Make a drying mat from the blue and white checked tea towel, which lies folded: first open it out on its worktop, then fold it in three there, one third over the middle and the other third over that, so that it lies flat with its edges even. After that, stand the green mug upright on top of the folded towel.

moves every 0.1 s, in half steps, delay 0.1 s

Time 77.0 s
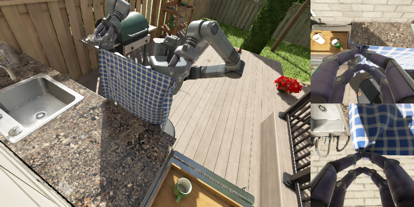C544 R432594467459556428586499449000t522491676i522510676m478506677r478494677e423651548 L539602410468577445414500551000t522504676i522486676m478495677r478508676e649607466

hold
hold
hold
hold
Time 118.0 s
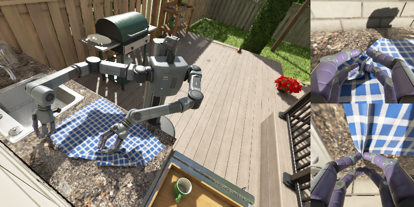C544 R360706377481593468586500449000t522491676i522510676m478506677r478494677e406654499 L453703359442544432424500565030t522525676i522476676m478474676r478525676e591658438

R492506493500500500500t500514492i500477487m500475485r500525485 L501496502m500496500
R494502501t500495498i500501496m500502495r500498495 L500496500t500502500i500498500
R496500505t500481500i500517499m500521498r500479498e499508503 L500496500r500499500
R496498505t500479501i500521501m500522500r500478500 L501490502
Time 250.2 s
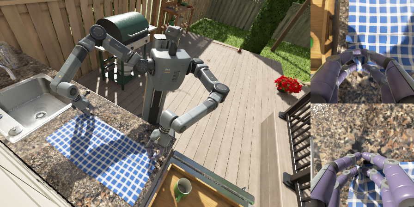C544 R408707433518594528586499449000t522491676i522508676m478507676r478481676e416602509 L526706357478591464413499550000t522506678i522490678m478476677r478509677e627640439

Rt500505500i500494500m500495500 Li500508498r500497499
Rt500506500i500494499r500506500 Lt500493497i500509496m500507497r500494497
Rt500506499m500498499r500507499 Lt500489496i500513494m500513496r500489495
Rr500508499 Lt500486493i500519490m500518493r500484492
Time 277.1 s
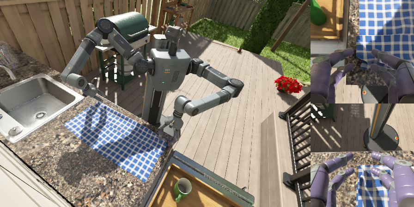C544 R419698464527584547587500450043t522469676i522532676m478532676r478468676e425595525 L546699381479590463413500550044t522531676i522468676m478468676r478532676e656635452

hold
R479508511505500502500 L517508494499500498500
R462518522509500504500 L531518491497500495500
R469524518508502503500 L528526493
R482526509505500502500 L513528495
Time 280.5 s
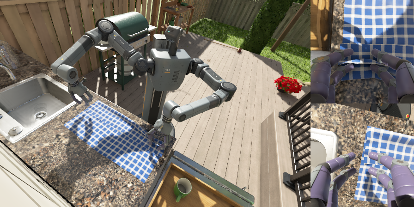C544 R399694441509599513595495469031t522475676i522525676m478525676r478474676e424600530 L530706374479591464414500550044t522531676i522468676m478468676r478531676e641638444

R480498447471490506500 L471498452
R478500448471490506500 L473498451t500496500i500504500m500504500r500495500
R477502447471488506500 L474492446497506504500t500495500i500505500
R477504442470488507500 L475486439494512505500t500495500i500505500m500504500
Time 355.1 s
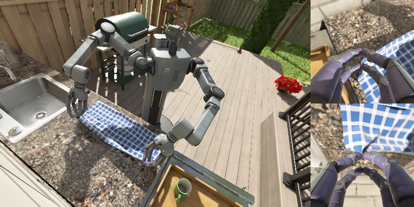C544 R399687407483588456593499462000t522491677i522511677m478508677r478494677e425605538 L517687338446579470450499587000t522506677i522493678m478488676r478507677e621646438

Re495478496 Le501488502
Re496476493 Le501486502
Re495474491 Le501484502
Re494472492 L501502502e501484502
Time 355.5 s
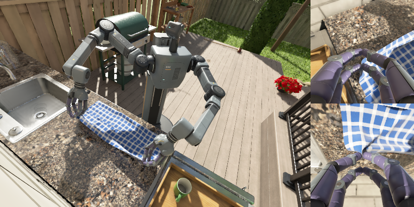C544 R399688407483588456593499462000t522491677i522511677m478508677r478494677e424600537 L517687338446579470450499587000t522506677i522493678m478488676r478507677e621644439

R500500500e493468490 Lm500524489e499482503
Re492466488 Le499482503
Re492464488 Le496480502
Re491464487 Le496478502
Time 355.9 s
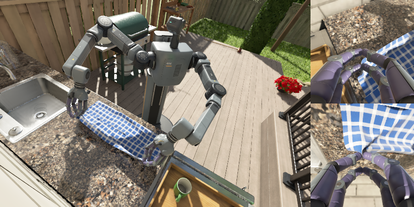C544 R399688407483588456593499462000t522491677i522511677m478508677r478494677e422592534 L517687339446579470450499587000t522506677i522493678m478489676r478508677e621639439

Re491462487 L500500500e496478502
Re492462484 Le496478502
Re492464484 Le496480502
Re490468485 Le497480504
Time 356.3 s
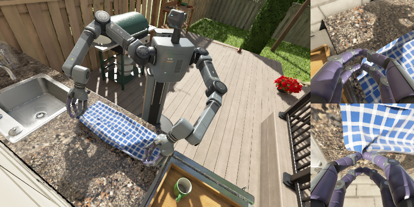C544 R399688407483588456593499462000t522491677i522511677m478508677r478494677e420585532 L517687338446579470450499587000t522506677i522493678m478489676r478508677e620635440

Re489466483 Le495478503
Re490464480 Le495478503
Re491466482 Le495480503
Re491468482 Le495480503
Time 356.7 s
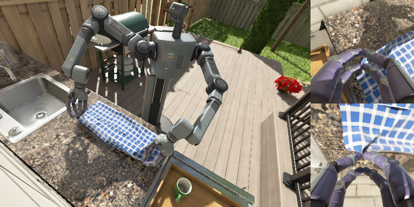C544 R399688407483588456593499462000t522491677i522511677m478508677r478494677e418576527 L517687338446579470450499587000t522506677i522493678m478489676r478508677e619629441

Re491470482 Le493480504
Re488470481 Le493480504
Re490468480 Le491478505
Re489468479 Le491478505
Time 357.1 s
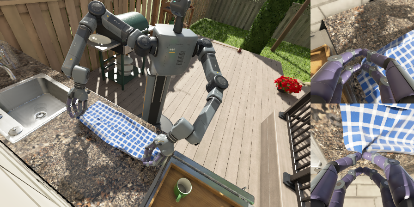C544 R399688407483588456593499462000t522491677i522511677m478508677r478494677e416571524 L517687338446579470450499587000t522506677i522493678m478489676r478508677e618626441

Re489470479 Le489478505
Re489468479 Le489476505
Re490470476 L500498500e488476504
Re492474480 Le489480505
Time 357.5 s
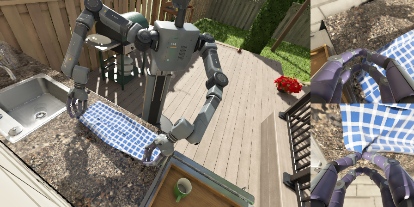C544 R399688407483588456593499462000t522491677i522511677m478508677r478494677e413564519 L517687338446579470450499587000t522506677i522493678m478489676r478508677e616621442

Re492478484 Le491482505
Re494482488 Le493484504
R501498502e495486489 L501498502e493488504
Re495488491 Le495490503
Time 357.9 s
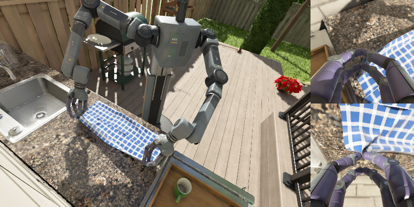C544 R399688407483588456593499462000t522491677i522511677m478508677r478494677e411559515 L516687339446579470450499587000t522506677i522493678m478489676r478508677e613616443

R500496500
Re499492494 Le496494502
L500498500
hold
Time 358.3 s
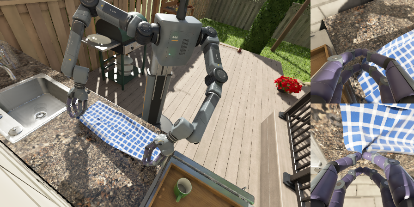C544 R399688407483588456593499462000t522491677i522511677m478508677r478494677e411557514 L517687339446579470450499587000t522506677i522493678m478489676r478508677e612615444

hold
hold
hold
hold
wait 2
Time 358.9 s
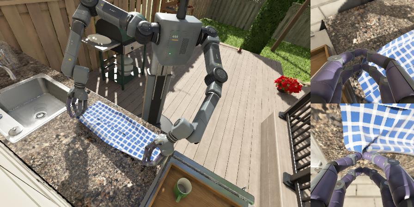C544 R399688407483588456593499462000t522491677i522511677m478508677r478494677e411557513 L517687338446579470450499587000t522506677i522493678m478489676r478508677e612615444

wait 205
Re498510510
Re498520517
Re498522519
Re500520518
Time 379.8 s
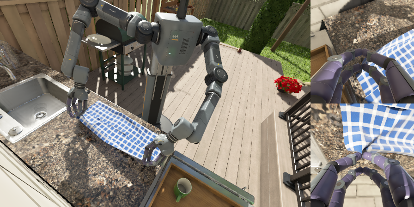C544 R399688407483588456593499462000t522491677i522511677m478508677r478494677e410559515 L517687338446579470450499587000t522506677i522493678m478489676r478508677e612614444

R505494509491498500500 L508494507496498502500
R510484524477496498500e519494560 L517486520488496506500
R513480534472494499500i500486494m500486494r500514493 L524482528484496508500
R514482531477494498500 L521484527486498507500
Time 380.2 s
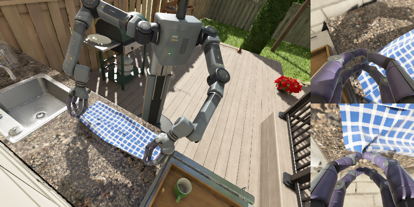C544 R399687409484585449593496464000t522491677i522511677m478508677r478494677e412561523 L518686340445576465449502586000t522506677i522493678m478489676r478508677e619615445

R509488522481496498500t500512495i500484493m500484493r500516493 L515488520490500507500
R501492515484498499500t500513494i500482492m500482491r500518491e509462495 L508492512492500506500
R503494514483498498500t500512495i500484493m500484493r500516493e505436461 L508492512491498505500
R510490524476494497500t500510496i500486494m500486494r500514494e508440462 L515490521488496506500
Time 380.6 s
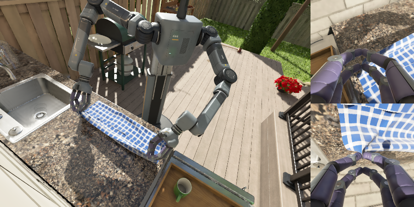C544 R401682414486576436594490468000t522491677i522511677m478508677r478494677e416556529 L522682345442570458447507585000t522506677i522493678m478489676r478508677e631616448

R515484537468492499500t500512495i500484493m500484493r500516493e510470493 L523484531482496509500
R520484544465492498500t500513494i500481492m500482492r500518491 L527482540480496510500
R518490545464494496500t500515493i500479490m500480490r500520490e499512512 L525486544480496510500
R517496543464492496500t500516492i500477489m500478489r500522488e493518495 L522494543480496510500
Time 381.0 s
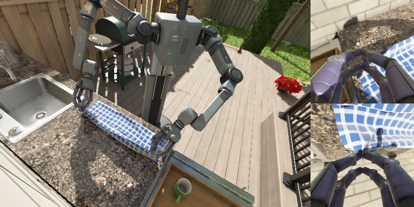C544 R405679422491558419595481476000t522491677i522511677m478507677r478494677e417549526 L527679351440559446443516581000t522506677i522493678m478489676r478508677e646616455

R517502541464492496500t500518491i500475488m500476487r500524487e486524485 L519498542481496512500
R522508547464492496500e480538483 L525506548481496512500
R528514555465494498500m500476488 L532510558482496509500
R530518559472496499500 L536516562484498508500
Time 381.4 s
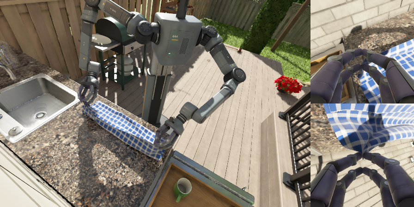C544 R409678430497537407596474487000t522492677i522511677m478507676r478494677e415553524 L531678360437547437440522577000t522506677i522493678m478489676r478508677e655622464

R527520552479496499500 L534518557488498506500
R518518531488496499500t500513494i500481492m500482492r500518491e488534490 L522518538
R509516513t500512495i500484493m500485493r500515493e488516477 L512516519498500501500
R505514506500500500500t500509496i500487495m500488495r500512495e487506466 L507514510498500501500
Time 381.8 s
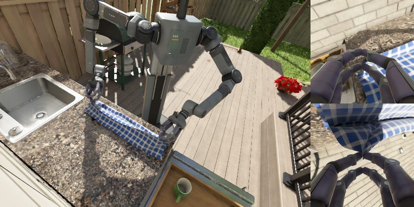C544 R415681441500521402596471494000t522492677i522511677m478507677r478494677e412563524 L538681372437538433437526574000t522506677i522493678m478489676r478508677e662632479

R502506504498498501500e480500427 L509516513
R504502507r500513494e476498388 L511512517
R509512513t500511495i500485493m500485493r500515493e479516371 L511510517
R513524520497502499500t500512494i500482492m500483492r500517491e484538391 L512518523
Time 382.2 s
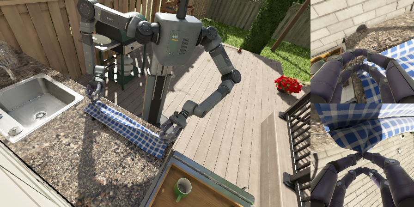C544 R415683442502521402596472496000t522491677i522511677m478508677r478494677e408563509 L540684375437538432437526573000t522506677i522493678m478489676r478508677e663634483

R515532524t500514494i500480491m500481491r500519491e491552417 L517530529498500501500
R516530526t500515493i500478490m500479489r500521489e496554439 L517534529
R516530526t500517492i500476488m500477488r500523488e499554442 L516534526e499520534
R515530521t500513494i500481491m500482491r500518491e504556442 L515536524e498520530
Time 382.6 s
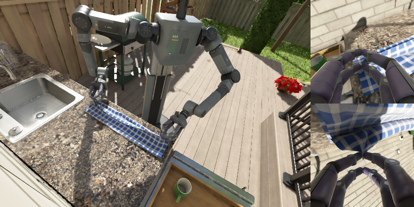C544 R418689447501520402596471495000t522492677i522511677m478507677r478494677e406573490 L543690380436537432437526573000t522506677i522493678m478489676r478508677e665636489

R513530520t500514494i500480491m500481491r500519491e506554450 L514538522e501514524
R508520512t500515493i500478490m500479490r500521490 L508524512e502506513
Rt500512495i500483493m500484493r500516493 Le500502504
R501500502t500509496i500487495m500488495r500512494
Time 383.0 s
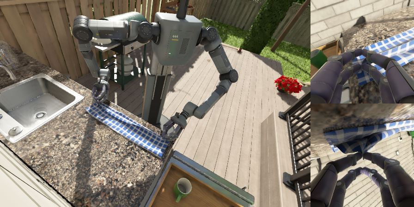C544 R421695451501520402596471495000t522492677i522511677m478507677r478494677e407583479 L545697385436537432437527573000t522506677i522493678m478489676r478508677e665639494

hold
R501500502
L500500500
hold
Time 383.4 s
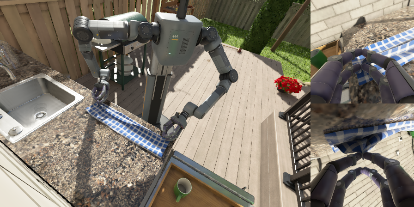C544 R421695452501520402596471495000t522491677i522511677m478508677r478493677e407584479 L545697385436537432437527573000t522506677i522493678m478489676r478508677e665639494

L499502498
L499502498
hold
hold
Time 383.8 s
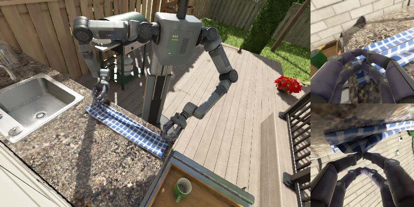C544 R421695451501520402596471495000t522491677i522511677m478508677r478493677e407584479 L545697384436537432437527573000t522506677i522493678m478489676r478508677e665639494

hold
hold
hold
hold
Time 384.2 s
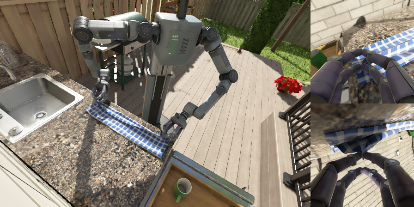C544 R421695451501520402596471495000t522491677i522511677m478508677r478493677e407584479 L545698384436537432437527573000t522506677i522493678m478489676r478508677e665639494

L500500500
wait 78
L506504504
R498498501 L510506506
L513508507
R499496503 L512508505
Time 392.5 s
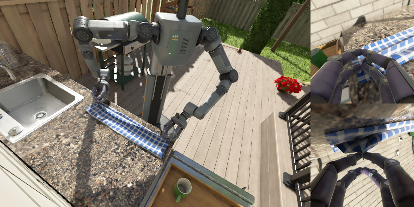C544 R421695451501520402596471495000t522491677i522511677m478508677r478493677e407583479 L546698385436537432437527573000t522506677i522493678m478489676r478508677e665639494

L510510506
Re501502493 L506512508
R498500501 L506512508e500506509
Re500502496 L505510506e500508509
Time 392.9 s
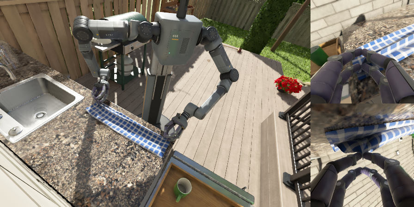C544 R421694452501520402596471495001t522491677i522511677m478508677r478493677e407583479 L548701387436537432437527573000t522506677i522493678m478489676r478508677e666638495

R501498502 Le501506506
L504500498
hold
hold
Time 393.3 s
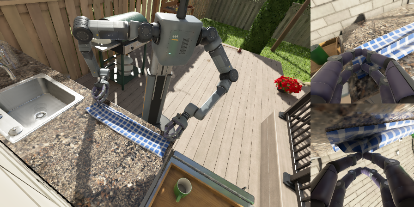C544 R421694452501520402596471495001t522491677i522511677m478508677r478493677e407583479 L549702387436537432437527573000t522506677i522493678m478489676r478508677e667639496

hold
hold
R499500498
R497502499
hold
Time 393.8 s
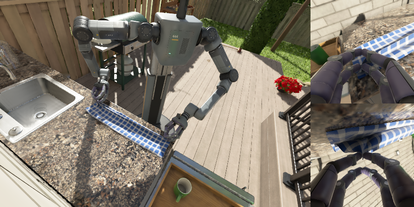C544 R420695452501520402596471495001t522491677i522511677m478508677r478493677e407583479 L549702387436537432437526573000t522506677i522493678m478489676r478508677e667639496

hold
hold
hold
hold
hold
R500500500
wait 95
L496498502497508499500
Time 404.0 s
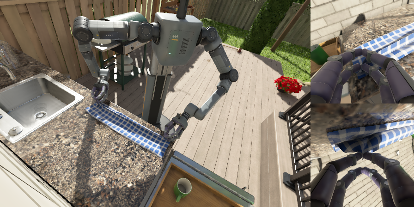C544 R420695452501520402596471495001t522491677i522511677m478508677r478493677e407583478 L549702387436537432437526573000t522506677i522493678m478489676r478508677e667639496

L499498503495514498500
L504500500495518498500
L507502501495520498500e513420426
L507498501493524499500
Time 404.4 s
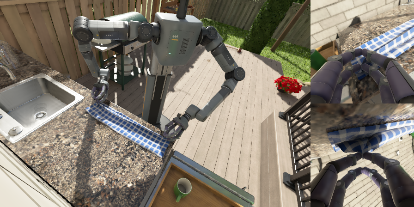C544 R420695452501520402596471495001t522491677i522511677m478508677r478493677e407583478 L549702388429534439447531579000t522506677i522493678m478489676r478508677e670625482

L505500504492528497500
L505498502491530496500
L504498503491532496500
L504498503491534496500
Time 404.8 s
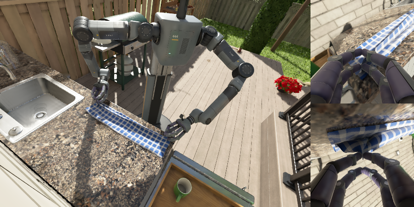C544 R420695452501520402596471495001t522491677i522511677m478508677r478493677e407583478 L549701389417532453466538586000t522506677i522493678m478489676r478508677e667609468

L505498502491534496500
L503498501492534497500
L501498502492534497500e456460450
L504498503489532497500e453462452
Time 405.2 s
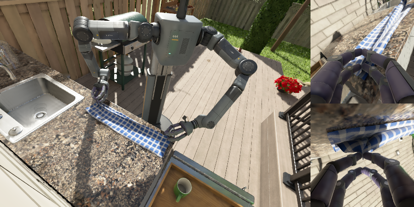C544 R420695452501520402596471495001t522491677i522511677m478508677r478493677e407583478 L550701390409531471486543589000t522506677i522493678m478489676r478508677e662602460

L505498502489532497500
L505500502489534497500
L505500502489534497500
L505500502491532496500
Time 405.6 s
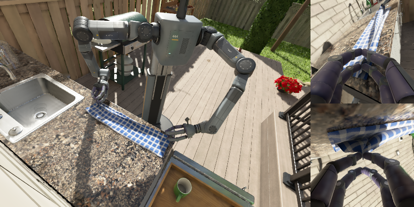C544 R420695452501520402596471495001t522491677i522511677m478508677r478493677e407583478 L551701391405531492509551585000t522506677i522493678m478489676r478508678e653597452

L505500502492532497500e452496473
L504500503490532498500
L503500501489532497500e450500476
L504502500489532497500
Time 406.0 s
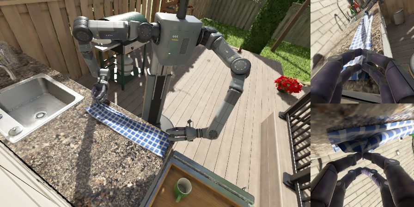C544 R420695452501520402596471495001t522491677i522511677m478508677r478493677e407583479 L552701392407533513531557576000t522506677i522493678m478489676r478508678e644596447

L503498501490528498500
L501500502495516498500
hold
L501500502
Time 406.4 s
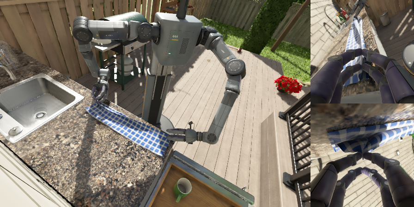C544 R420695452501520402596471495001t522491677i522511677m478508677r478493677e407583478 L553701393410536526544560567000t522506677i522493678m478489676r478508678e635597443

hold
hold
hold
hold
hold
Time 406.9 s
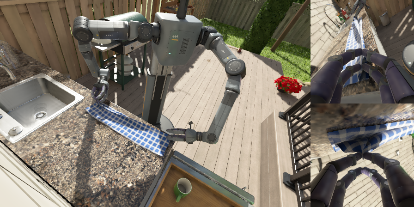C544 R420695452501520402596471495001t522491677i522511677m478508677r478493677e407583478 L553701393410536526543560567000t522506677i522493678m478489676r478508678e635597443

hold
hold
hold
hold
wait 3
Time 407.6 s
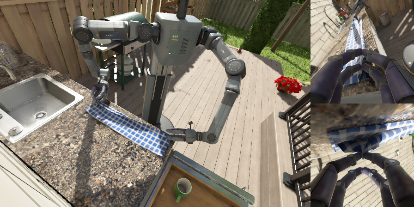C544 R420695452501520402596471495001t522491677i522511677m478508677r478493677e407583478 L553701393410536526543560567000t522506677i522493678m478489676r478508678e635597443

hold
hold
hold
hold
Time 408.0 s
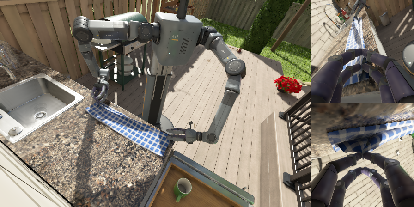C544 R420695452501520402596471495001t522491677i522511677m478508677r478493677e407583478 L553701393410536526543560567000t522506677i522493678m478489676r478508678e635597443

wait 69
Lt500482491i500526486m500522489r500475487
Lt500490494i500517491m500515493r500484491
L502500499t500503498i500501496m500502498r500499496
Lt500511499i500491498m500494500r500509498
Lt500510500i500490500m500492501r500509499
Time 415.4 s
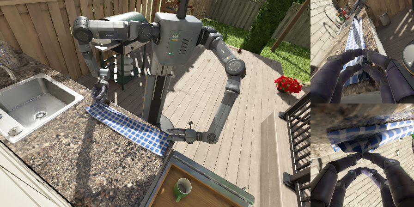C544 R420695452501520402596471495001t522491677i522511677m478508677r478493677e407583478 L553701393410536526543560567000t522507676i522493677m478490675r478509677e635597443

Li500491501m500492501r500509501
Lm500497500r500504500
Lr500501500
L502498499r500499500
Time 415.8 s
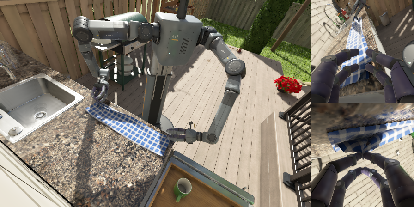C544 R420695452501520402596471495001t522491677i522511677m478508677r478493677e407583478 L553701393410536526543560567015t522517676i522483676m478482676r478518676e635597443

L504498500
L509498500
L515496499
L519494497
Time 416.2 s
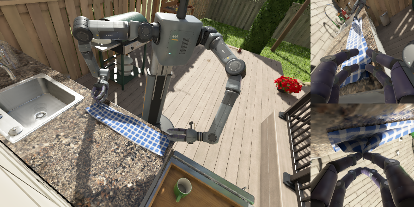C544 R420695452501520402596471495001t522491677i522511677m478508677r478493677e407583478 L554701393410536526543560567016t522517676i522482676m478482676r478518676e636596443

L522494495
L526490493
L527482491
L528476488
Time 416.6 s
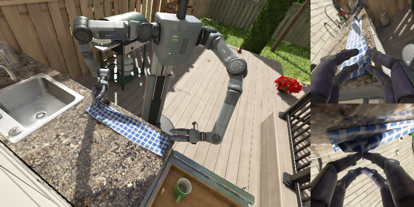C544 R420695452501520402596471495001t522491677i522511677m478508677r478493677e407583478 L559699392410536525543560567016t522517676i522482676m478482676r478517676e638595444

L524466490
L517460494
L511458495
L505464497
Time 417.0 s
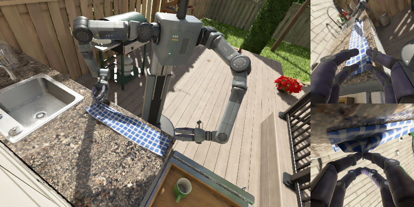C544 R420695452501520402596471495001t522491677i522511677m478508677r478493677e407583478 L564692389410536525543560567016t522517676i522482676m478482676r478517676e640590444

L502480499
hold
hold
L500500500
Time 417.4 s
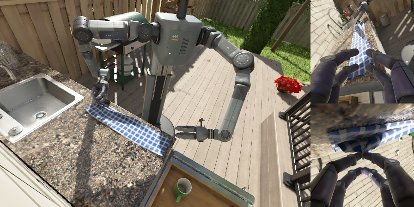C544 R420695452501520402596471495001t522491677i522511677m478508677r478493677e407583478 L564687389410536525543560567016t522517676i522482676m478482676r478517676e642586445

Rt500511495i500484493m500485493r500515493
R501494502496496502500t500513494i500481491m500482491r500518491
R501490502492492502500t500514494m500481491r500519491
R500492504492492502500
